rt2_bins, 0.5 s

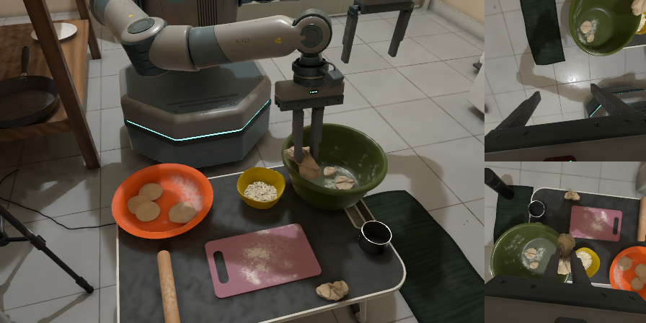R 713 137 429, 22 -1 -97, -6 -100 0, 24. L 470 407 513, 0 0 -100, 0 -100 0, 128. Camera 1256 -159 964, -71 20 -68, 27 96 1

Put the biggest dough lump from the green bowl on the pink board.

0 185 63 91 127 127 164 213 128 128 128 128 128 128 0
